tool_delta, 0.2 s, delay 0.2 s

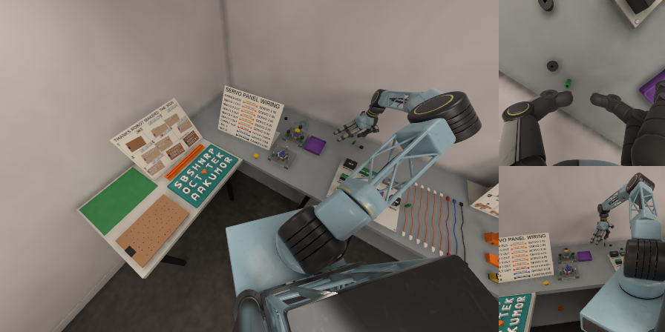R 687 790 765, -1 100 0, -100 -1 -9, 28, tips 0 -27 158, 30 124 157, 0 24 160, -30 125 157. Base. Camera 871, 0 83 56, 100 0 0

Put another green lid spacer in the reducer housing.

R494470520501499502500t500500500i500500500m500499500r500501500 B500500500
